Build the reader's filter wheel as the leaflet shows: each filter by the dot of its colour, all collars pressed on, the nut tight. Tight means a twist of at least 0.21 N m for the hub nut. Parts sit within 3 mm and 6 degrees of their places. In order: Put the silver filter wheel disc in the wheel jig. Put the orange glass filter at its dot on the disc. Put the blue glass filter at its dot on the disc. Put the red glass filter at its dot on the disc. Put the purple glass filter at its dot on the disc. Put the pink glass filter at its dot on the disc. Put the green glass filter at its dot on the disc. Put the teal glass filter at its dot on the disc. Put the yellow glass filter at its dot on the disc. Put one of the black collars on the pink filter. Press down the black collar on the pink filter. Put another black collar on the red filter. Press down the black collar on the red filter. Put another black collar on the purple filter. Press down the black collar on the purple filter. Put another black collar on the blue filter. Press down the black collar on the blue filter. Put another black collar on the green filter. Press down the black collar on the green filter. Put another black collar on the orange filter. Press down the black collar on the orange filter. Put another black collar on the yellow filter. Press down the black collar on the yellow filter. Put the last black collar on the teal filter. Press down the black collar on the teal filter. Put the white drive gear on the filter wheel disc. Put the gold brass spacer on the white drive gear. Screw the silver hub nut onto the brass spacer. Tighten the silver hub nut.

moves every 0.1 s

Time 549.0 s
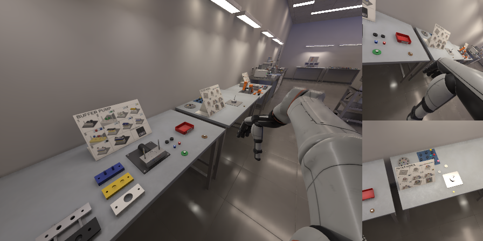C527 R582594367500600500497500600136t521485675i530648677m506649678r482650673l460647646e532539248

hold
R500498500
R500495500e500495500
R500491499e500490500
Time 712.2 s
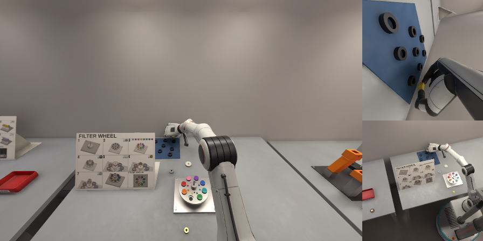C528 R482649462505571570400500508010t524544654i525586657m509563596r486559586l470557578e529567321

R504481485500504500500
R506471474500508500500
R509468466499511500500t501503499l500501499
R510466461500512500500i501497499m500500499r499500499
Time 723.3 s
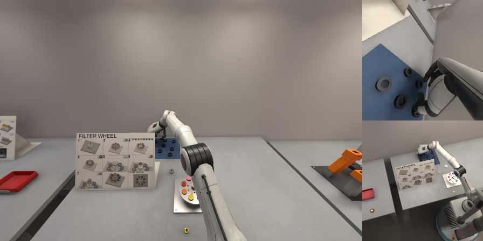C528 R449651449507594534401501516021t524536655i524597656m509562605r486557593l469556585e514582329

R492501500
hold
hold
hold
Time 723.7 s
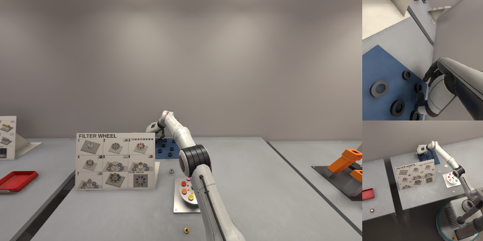C527 R447651449505594534401500514021t524536655i524597656m509562605r486557593l469556585e513584330

hold
hold
R501499498
R501498497
hold
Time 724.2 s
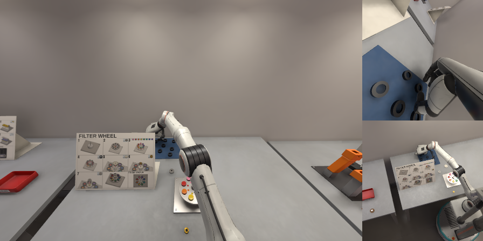C528 R447651449505594534401500514021t524536655i524597656m509562605r486557593l469556585e513583330

hold
hold
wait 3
R501500502
R501501504
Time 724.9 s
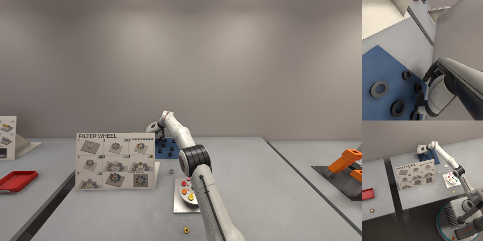C527 R447651449505594534401500514021t524536655i524597656m509562605r486557593l469556585e513584330

R501502503
R501502501
R501504499
R501506499
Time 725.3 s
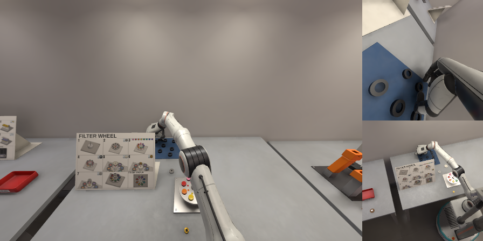C527 R447653450505594534401500514021t524536655i524597656m509562605r486557593l469556585e513586331

R501506499
R501505499
R501503499
R500501499
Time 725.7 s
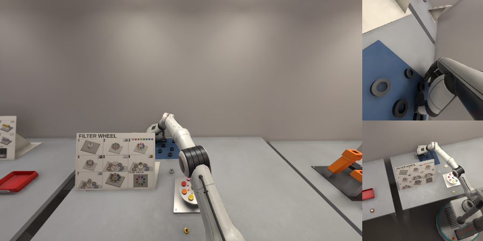C527 R447655450505594534401500514021t524536655i524596656m509562605r486557593l469556585e513586331

hold
Rt500503500i500498501
Rt501505500i501496501
hold
Ri501495500
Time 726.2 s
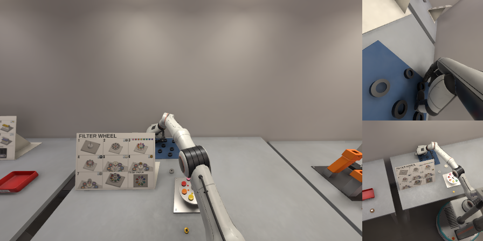C527 R446655450504594534401500514016t524540655i524594657m509562605r486557593l469556585e513586331

Rt500502500i500494500
hold
Rt500502500i501495500
Rt500499499i501498499
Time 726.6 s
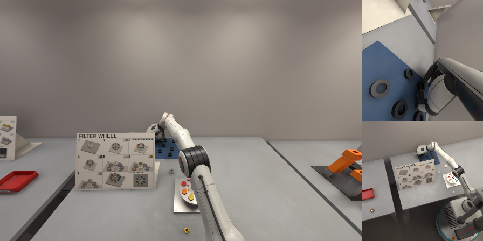C527 R446655450504594534401500514013t525542655i524591657m509562605r486557593l469556585e513586331

Rt500501499i501496498m500500497r500500498l501500498
Rt500502498m500500495r500500496l501501496
Rr500500496
R502498499t500504499i500496499m500500495r500500496l501501496
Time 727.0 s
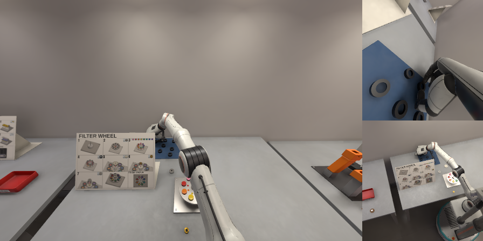C527 R446655450505594534401500514012t524542654i525590656m509562601r486557590l470556581e513586331

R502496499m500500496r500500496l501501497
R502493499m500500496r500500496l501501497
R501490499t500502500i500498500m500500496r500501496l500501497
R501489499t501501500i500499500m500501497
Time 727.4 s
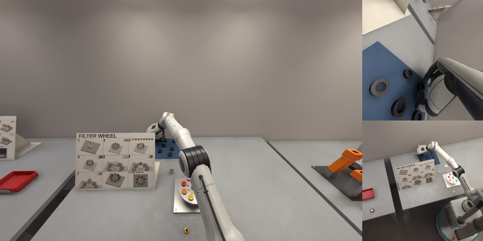C528 R447653450505594534401500514012t524542654i525589656m509562596r486557585l470558577e513586331

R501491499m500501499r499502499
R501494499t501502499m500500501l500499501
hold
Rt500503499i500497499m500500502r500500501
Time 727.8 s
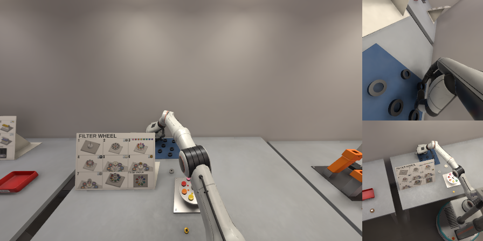C527 R447651450505594534401500514012t525542654i525589656m509562595r486559585l469557577e513586331

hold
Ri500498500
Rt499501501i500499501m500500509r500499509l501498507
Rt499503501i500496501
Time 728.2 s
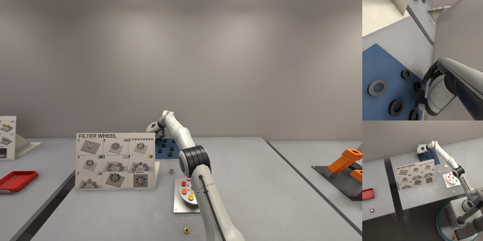C528 R447651450505594534401500514008t525545654i525587656m509562596r486558585l469557578e513586331

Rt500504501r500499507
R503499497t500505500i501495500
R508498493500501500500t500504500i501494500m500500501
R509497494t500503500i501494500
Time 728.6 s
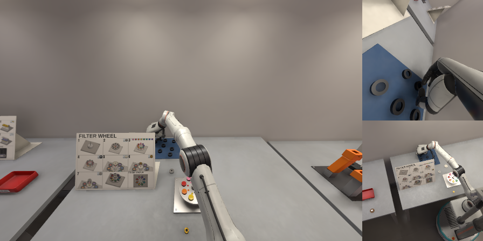C528 R448651449505594534401500515001t524550655i526582657m509562605r486557594l470555584e514583330

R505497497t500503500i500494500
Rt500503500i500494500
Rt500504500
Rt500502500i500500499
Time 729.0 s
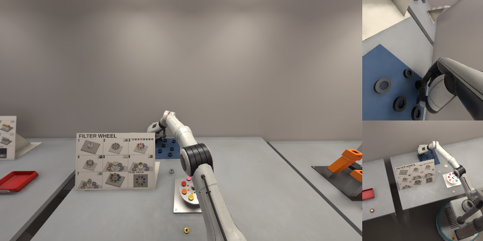C528 R449651449505594534401500515000t524553655i526575658m509562605r486557594l470555584e514582329

R500498499t500495500i499510499
R498498498t500489500i498515499
R497498497t500484502i498518500
R496499497t499487502i498513500
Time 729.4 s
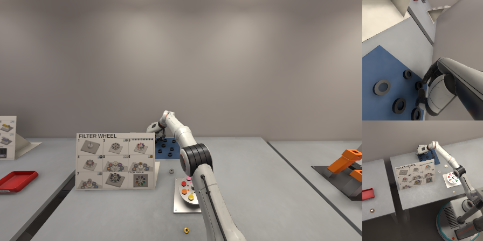C528 R448650448505594534401500515010t524544655i525589656m509562605r486557594l470555584e514582329

R496499498i499507500
R498500498500499500500t500497499
hold
Rt500500498
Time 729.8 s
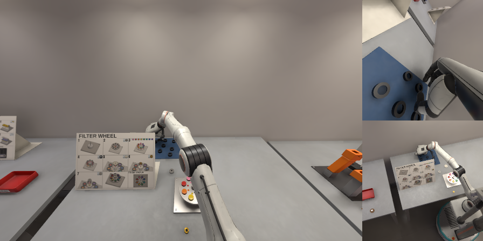C528 R447651448505594534401500514022t524536655i524596657m509562605r486557594l470555584e513582329

hold
R501499499
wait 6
R499499503
R498500506
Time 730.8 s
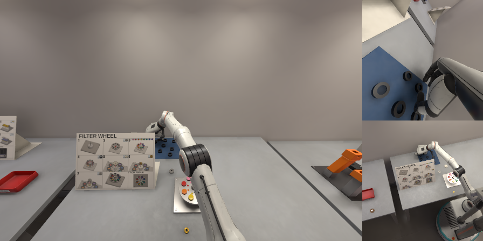C527 R446651448505594534401500514022t524536654i524596657m509562605r486557594l470555584e513583330

R499502504
R500503501
R501504499
R501506499
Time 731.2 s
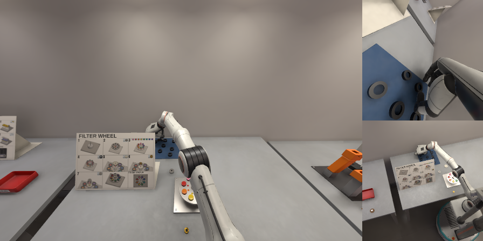C528 R446653450505594534401500514022t524536654i524596657m509562605r486557594l470555584e512586331

R501507499
R501506499
R501503499
hold
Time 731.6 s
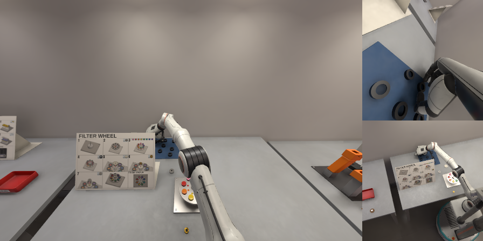C527 R446655450505594534401500514021t524536654i524596656m509562605r486557594l470555584e512586331

R501501499
Rt500503500i500498500
Rt501506500i501496500
Rt501505500
Ri501495500
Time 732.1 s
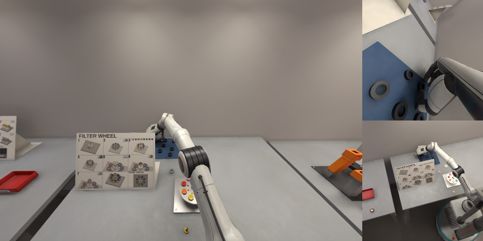C527 R445655450505594534401500514015t524541655i525594656m509562605r486557594l470555584e512586331

Rt500502500i500496500
Ri500496500
Rt500502500i500496500
Rt500498500i500500501
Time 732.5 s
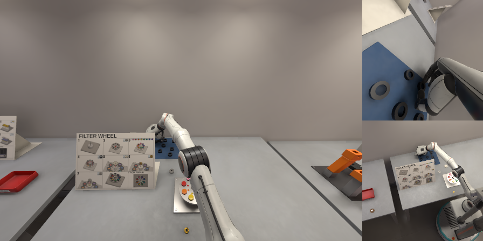C527 R445655450505594534401500514013t524543655i524591656m509562605r486557594l470555584e512586331

Rt500500499i500498499m500500499r500500498l500501499
Rt500502498i500496498m500499495r500500496l501501496
Rt501504499i501495499r500500496
R502498499t500504499m500500495r500500496l501501496
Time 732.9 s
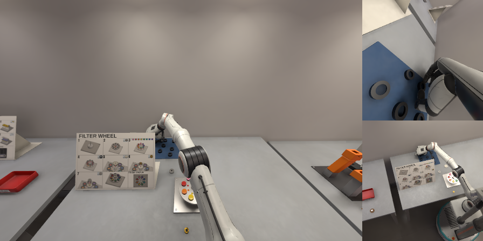C527 R446656450505594534401500514011t525543654i525590656m509561601r486557590l470556581e512586331

R502496499m500500495r500500496l501501496
R502493499r500500496
R501490499t500501500i500498500m500500496r500501496l500501497
R501489499m500501497
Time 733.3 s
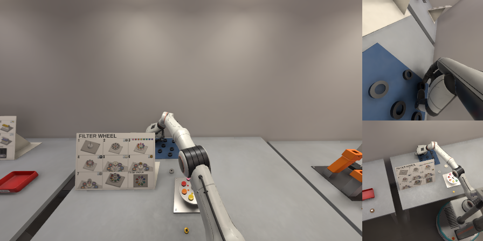C527 R446653450505594534401500514012t524543654i525590657m509561595r486557585l470557577e512586331

R501491499i500498499m500501499r499502498
R501494499m500501501r499501500l500500501
hold
hold
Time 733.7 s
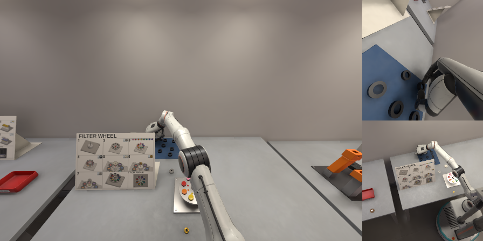C527 R446651450505594534401500514013t524542655i525590656m509563596r486558585l469558577e512586331

hold
R506497495500501500500
R514496490
R524493484500502501500
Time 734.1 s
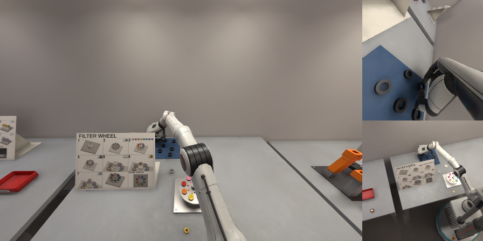C528 R450650447505594534401500515013t524542655i525590656m509563596r486558585l469558577e514581329

R532492478500504500500
R538490472500504500500
R541489468500504500500
R540489466499505500500t500503499l501500500
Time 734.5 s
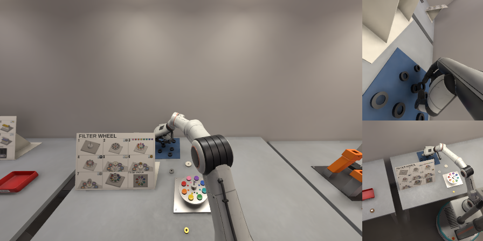C527 R466646435507594535402499522013t524542655i525590656m509563596r486558585l469558577e522562315

R539490464499505499500i501497499m500500498r500501498l501500499
R536490463499504499500t501504499m500500497r500501497l501501498
R535490462498505499500m500501496r500501497l500501497
R533490461498505499500m500501496r500501497l500501497
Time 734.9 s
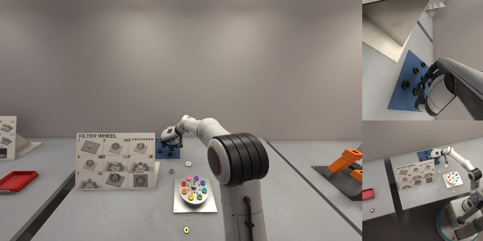C527 R482642419509593534404498529012t525543655i525590656m509563592r486559582l469559575e530549298

R531490460498504499500t500505498i500496498r500501497
R529490458498505499500r500502498
R528491456498505499500m500500499
R525493455498504499500
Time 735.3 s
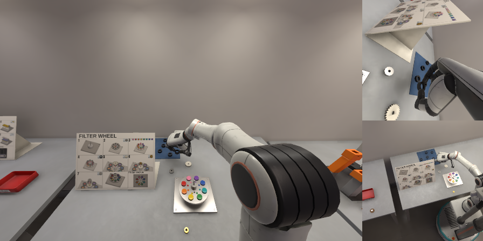C527 R495639401511594533407498536012t525543654i525589656m509564590r486561580l469559573e535541279

R523495454498505499500
R520497454499505499500
R519499452499504499500
R518500450498505499500
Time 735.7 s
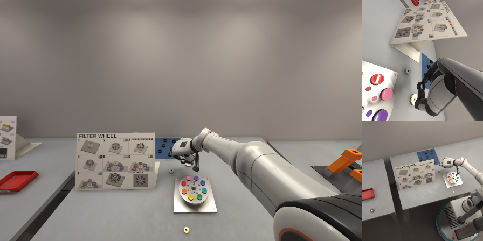C527 R504638380513593533409498542012t525543654i525589656m509564590r486561580l469559573e539538256

R515500451498505499500
R512501454498504499500
R510503461498503499500
R507505471498503499500
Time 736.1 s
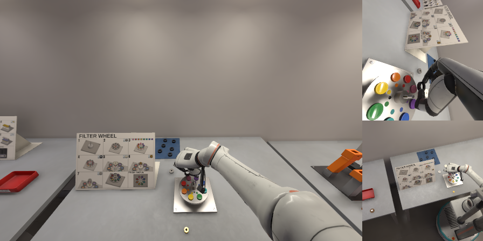C527 R509639361516593532412498548012t525543654i525589656m509564590r486561580l469559573e541541234

R504506481
R502504491
hold
Rt501503499i501496499l500500499
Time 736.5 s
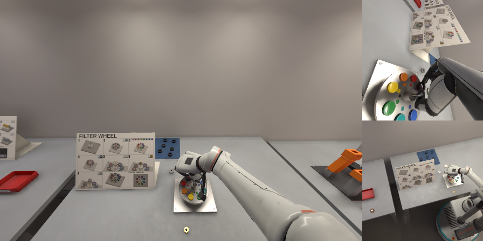C527 R510640357517594531413499549012t525543654i525589656m509564590r486561580l469559573e542543229

Rt500502500i500498500m500500502r499499501l501500501
R500500500499500500500m500499504r500499503l501499502
Rm500499505r500498504l501499504
Rm500499504l501499503
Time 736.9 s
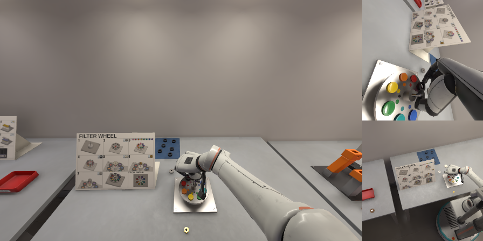C527 R510640357517594530413500549012t525543655i525590657m509563594r486559584l469558576e542542230

hold
hold
Rm500500501r500500501l501500501
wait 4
R500500501
hold
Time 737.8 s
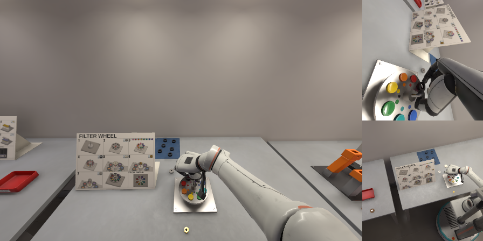C527 R510640358517594530413500549012t524543655i525590657m509562596r486559585l470557577e542542230

hold
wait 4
R503500501
R504500502
R503500502
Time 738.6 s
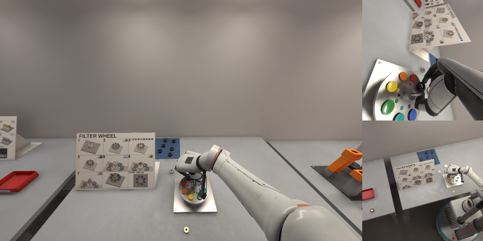C527 R511641358517594530413500549012t524543655i525590657m509562596r486559585l470557577e541542231

hold
R500500500
R500501500
R501503500
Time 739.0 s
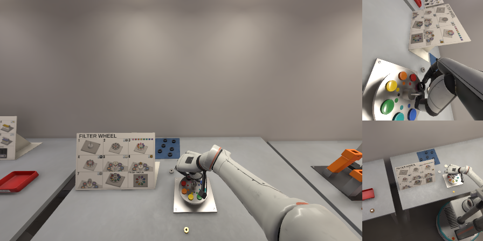C527 R511641358517594530413500549012t524543655i525590657m509562596r486559585l470557577e541542231

R501504500
hold
hold
hold
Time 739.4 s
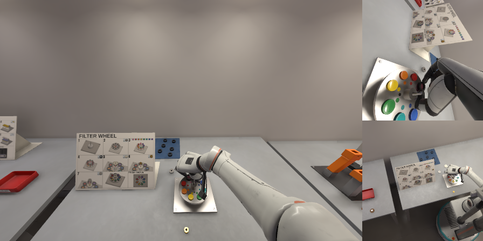C527 R511642358517594530413500549012t524543655i525590657m509562596r486559585l470557577e541542232

Rt500501499i500499499
Rt500500499i500499500
Rt500499500i500501500
Rt500498500i500502500
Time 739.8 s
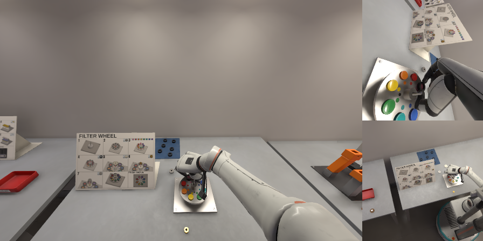C527 R511642358517594530413500549013t524542655i524590657m509562596r486559585l470557577e541542232

Rt500498501i500503500
Rt500497500
Rt500498500i500502500m500500503r500499502l500499502
Rm500499506r500498504
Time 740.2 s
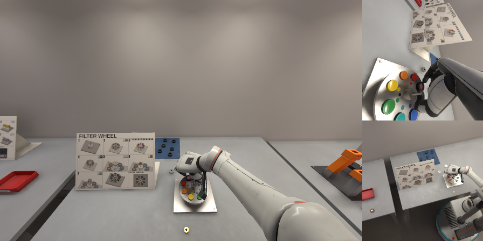C527 R511642358517594530413500549017t524540655i524593657m509562596r486559585l470557577e541542232

Rm500500507r500498506l500499502
Rm500500506r500498504l500500502
R500499500r500500503l500500502
Rr500500503l500500502
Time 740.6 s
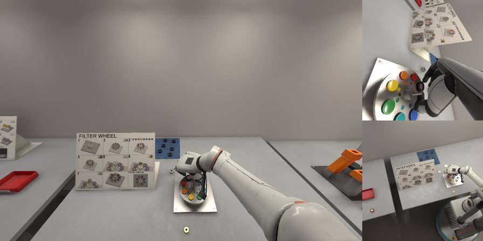C527 R511642358517594530413500549018t524539655i525594657m509562604r486556591l469556581e541542232

Rl501500502
Rm500500501l501500502
Rl501500502
R501497500497500502500
R501492500492500505500l500499502
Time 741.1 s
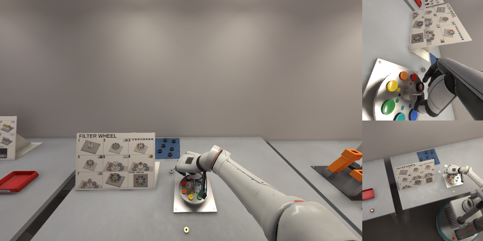C527 R511641358516595528413500549018t524539655i525594657m509562605r486557594l470556584e541542232

R501491501488500507500t500505500i500495500l500499501
R501494501487500507500
R501497502486501508500i500495500
R501499502486501508500t500502500i501494500
